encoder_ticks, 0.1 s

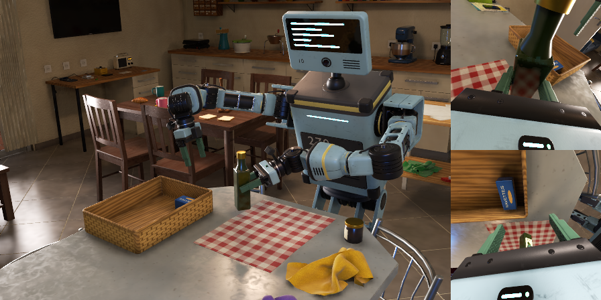R joints 126 51 -97 79 112 -93 109, 545 -322 1097, -5 24 -97, -98 -17 0, 92. L joints 105 16 -98 106 12 -52 84, 552 -112 1040, 74 -58 -35, -62 -79 1, 47. Torso joints 457. Base. Camera 1781 793 1685, -74 -59 -32, -61 79 -3
3484,2623,946,2945,3328,992,3294,92,3241,2225,932,3248,2184,1452,3009,47,457,0,0,2048

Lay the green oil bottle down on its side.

3487,2624,947,2947,3328,990,3295,92,3251,2226,934,3254,2190,1449,3010,37,455,0,0,2048
